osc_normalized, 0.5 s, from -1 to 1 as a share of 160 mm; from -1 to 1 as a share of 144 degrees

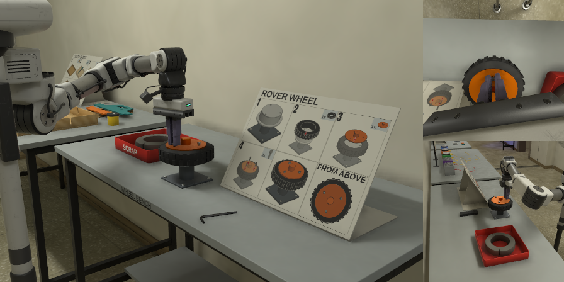R 541 -225 125, 1 -1 -100, -17 99 -1, 8. Base. Camera -200 -1178 438, 66 71 -25, 73 -68 0

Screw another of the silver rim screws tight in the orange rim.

[-0.002, 0.001, -0.002, 0.003, -0.002, -0.447, 0.99, 0.000, 0.000, 0.000]
